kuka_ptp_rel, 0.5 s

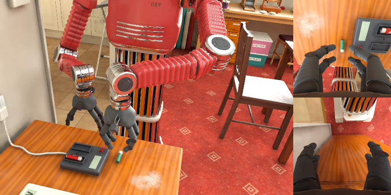R joints 11 22 -35 111 24 -105 -49, 360 -155 736, 0 0 -100, 0 100 0, 126, tips 18 -74 147, 18 74 147, -18 74 147, -18 -74 147. L joints 71 15 -81 72 -111 87 -32, 562 52 854, 0 0 -100, 4 -100 0, 33, tips 18 25 147, 18 -24 146, -18 -24 146, -18 24 146. Torso joints 477. Camera 1155 217 1410, -84 -13 -52, -20 98 8

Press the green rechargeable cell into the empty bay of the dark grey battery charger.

L: PTP_REL {A1 -2.86, A2 -0.89, A3 -1.57, A4 -3.08, A5 -1.84, A6 -3.85, A7 -1.27}
L: GRIP(16.8)
L: SET_thumb({thumb_x 0.0, thumb_y -4.1, thumb_z -0.3})
L: SET_index({index_x 0.0, index_y 3.5, index_z -0.2})
L: SET_middle({middle_x 0.0, middle_y 3.5, middle_z -0.2})
L: SET_ring({ring_x 0.0, ring_y -3.5, ring_z -0.2})
